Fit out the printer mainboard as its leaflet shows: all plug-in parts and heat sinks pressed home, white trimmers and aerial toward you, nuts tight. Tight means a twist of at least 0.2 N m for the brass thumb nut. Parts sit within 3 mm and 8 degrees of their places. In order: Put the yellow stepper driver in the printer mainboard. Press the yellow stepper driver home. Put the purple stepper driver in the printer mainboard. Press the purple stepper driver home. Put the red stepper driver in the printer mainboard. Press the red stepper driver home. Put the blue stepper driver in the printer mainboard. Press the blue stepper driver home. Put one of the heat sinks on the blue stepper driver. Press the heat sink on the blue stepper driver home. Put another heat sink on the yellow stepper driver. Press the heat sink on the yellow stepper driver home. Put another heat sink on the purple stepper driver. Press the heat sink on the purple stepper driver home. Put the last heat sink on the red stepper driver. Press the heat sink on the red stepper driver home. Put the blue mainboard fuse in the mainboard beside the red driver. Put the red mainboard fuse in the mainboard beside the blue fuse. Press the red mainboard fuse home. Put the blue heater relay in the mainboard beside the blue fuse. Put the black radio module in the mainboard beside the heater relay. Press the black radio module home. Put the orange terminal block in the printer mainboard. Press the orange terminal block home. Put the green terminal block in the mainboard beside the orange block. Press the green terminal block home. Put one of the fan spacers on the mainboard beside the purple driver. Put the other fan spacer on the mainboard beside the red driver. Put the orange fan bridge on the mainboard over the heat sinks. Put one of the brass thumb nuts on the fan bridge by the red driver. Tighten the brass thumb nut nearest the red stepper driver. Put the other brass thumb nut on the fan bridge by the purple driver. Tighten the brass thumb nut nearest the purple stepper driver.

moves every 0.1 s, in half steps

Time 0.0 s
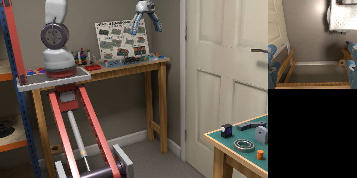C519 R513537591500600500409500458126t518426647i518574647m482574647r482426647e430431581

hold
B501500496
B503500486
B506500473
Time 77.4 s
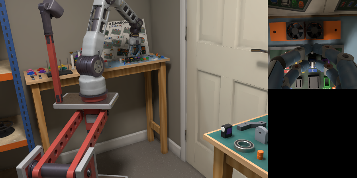C519 R495596741489596525591500542001t518491646i518508646m482512647r482487647e457488657

Rt500491501i500510501m500505500r500495500
Rm500505500r500495500
Rm500503500r500497500
Rt500499500
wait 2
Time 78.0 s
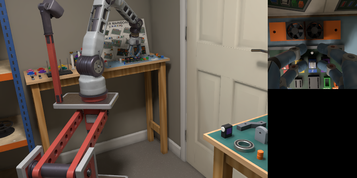C519 R495596741489596525591500542018t518483647i518517647m482517646r482483647e458488657

hold
R500484500
R500470500t500502500i500498500m500499500r500502500
R500478500t500505500i500495500m500495500r500505500
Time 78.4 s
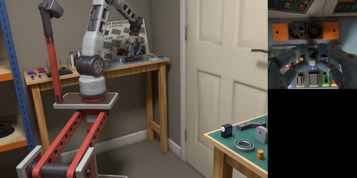C519 R495592741489596525591499542016t518484647i518516647m482517646r482484647e457487655

Rt500505500i500495500
R500502500t500505500i500495500m500495500r500505500
R500502500t500505500i500495500m500495500r500505500
R500504500t500505500i500495500m500495500r500505500
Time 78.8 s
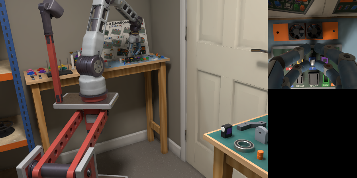C519 R495592741489596525591500542003t518491647i518510647m482511647r482490647e457487655

R500504500t500505500i500494500m500495500r500505500
R500504500t500504500i500495500m500495500r500505500
R500504500t500503499i500495498m500495498r500505498
R499514503t500506497i500491495m500492496r500508496
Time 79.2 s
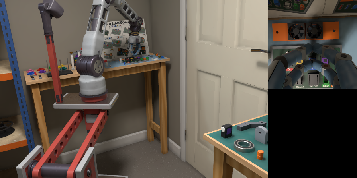C519 R495593741489596525591499542000t518494647i518507647m482507647r482492647e457488655

R498522504t500504498i500494497m500495497r500506497
R498520504
hold
R500506500
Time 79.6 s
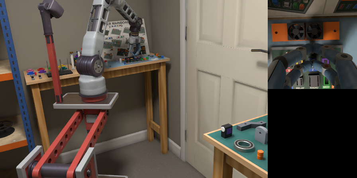C519 R495594741489596525591499541000t518494647i518507647m482508646r482492646e457488656

R502494499
R502480499t500503498
R502470499i500495498m500494498
R501480497
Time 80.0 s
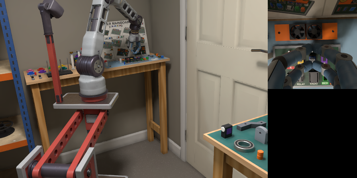C519 R495590741489596525591500542000t518494646i518507647m482506646r482494646e456487655

R500494500
Rt500503499
hold
R499498498t500502499i500496498m500496499
R498486497498500501500t500499499i500500498m500500499r500500499
R491476489496502500500t500492500i500507500m500507500r500493500
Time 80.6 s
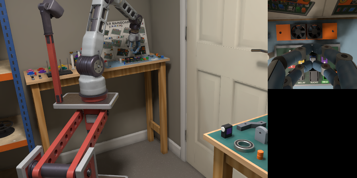C519 R495588741489596525591500542000t518493646i518507646m482507646r482493646e456487654

R470478467489504502500t500488500i500512500m500511500r500489500
R446486442485506502500i500511501m500510501r500490501
R433494428481508500500
R430498423478510499500
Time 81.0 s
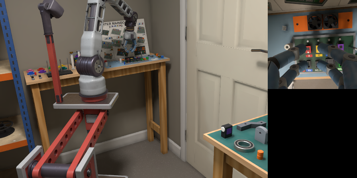C519 R485585729489598515593504537020t518482646i518518647m482517646r482483647e449483646

R429500422477510497500
R429500422479510496500i500499500
R427500423479510496500t500501500i500499500
R427500423480510494500
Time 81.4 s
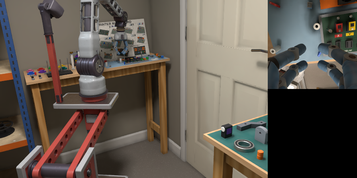C519 R470585712493600501595506529021t518482646i518518647m482518646r482482647e440479635

R427502423480510491500
R431508425482510490500
R444530438484508489500
R459552455487508489500
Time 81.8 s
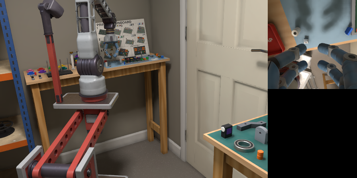C519 R456588696501599489598501522020t518482646i518518647m482518646r482482647e434477624

R475554475
R490542492497502499500
R500522500498500501500
hold
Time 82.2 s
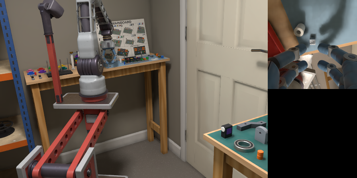C519 R453597692503599485598500519020t518482646i518518647m482518646r482482647e434478628

hold
R501514502
R500526504500502500500
R499526503
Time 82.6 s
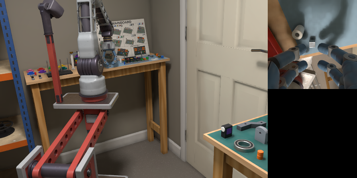C519 R453600693503599484598500519020t518482646i518518647m482518646r482482647e435478631

R500518500t500501500i500498500m500499500r500502500
R500510500t500504500i500495500m500495500r500505500
R500504500i500495500r500506500
R500502500t500504500i500495500m500495500r500506500
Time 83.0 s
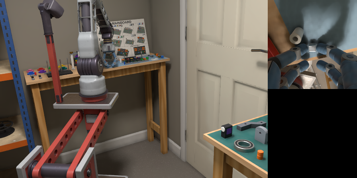C519 R453602693503599484598500519013t518486646i518514647m482514647r482486647e435478633

Rt500504500i500495500m500495500r500506500
Rt500502500i500495500m500495500r500506500
Rt500499500i500499500m500495500r500506500
Ri500500499m500495500
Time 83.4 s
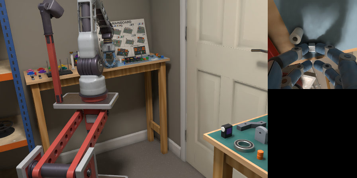C519 R453602693503599485598500519010t518487647i518512647m482509647r482493647e435478633

Rt500502500i500496499m500499500r500502499
Rt500506498i500491497m500494497r500507496
R500500500t500510496i500485494m500488494r500512493
Rt500512495i500482492m500484492r500516492
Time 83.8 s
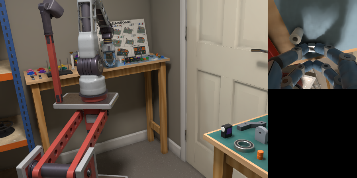C519 R453602693503599485598500519008t518487647i518511647m482507646r482495646e435478633

Rt500512495m500485492r500515492
hold
hold
R500482500
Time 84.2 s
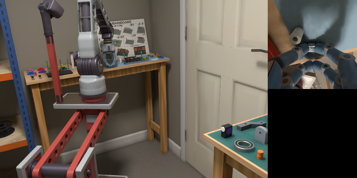C519 R453602693503599484598500519007t518488646i518510647m482506646r482495646e435478633

R500462500
R501440502500506500500
R503426505500514500500
R512432516502524499500
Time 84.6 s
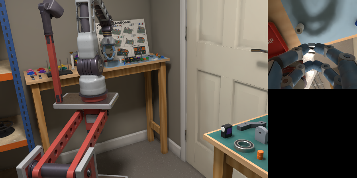C519 R454588694502599485599500511007t518488646i518510647m482506646r482495646e434477625

R521452527502532499500
R530474538500536500500
R536488544500538500500
R540496546500538500500
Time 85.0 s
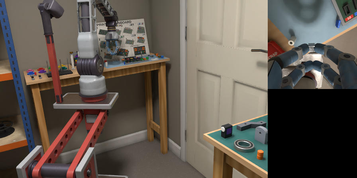C519 R460583702498599486599499484007t518488646i518510647m482506646r482495646e436478630

R539498544502538499500
R539500544502538499500
R539502544502536499500
R540502546500536500500
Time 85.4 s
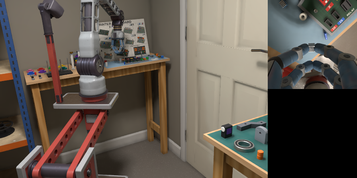C519 R469583712495599487590499457007t518488646i518510647m482506646r482495646e440480639

R539500544500538500500
R539500544500538500500
R538500543500538500500
R538500543501538502500
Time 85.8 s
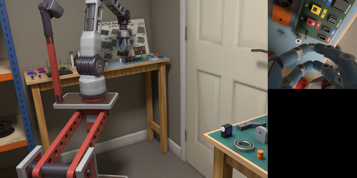C519 R477583722491599489574499433007t518488646i518510647m482506646r482495646e446483649

R538500543501536502500
R538506543500536500500
R536516539500538500500
R528530530501536502500
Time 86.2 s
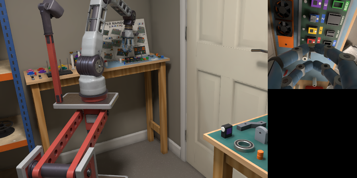C519 R484585731487599492553500415007t518488646i518510647m482506646r482495646e452487657

R519542519499532503500
R511544510500520500500
R504538502
R500522500
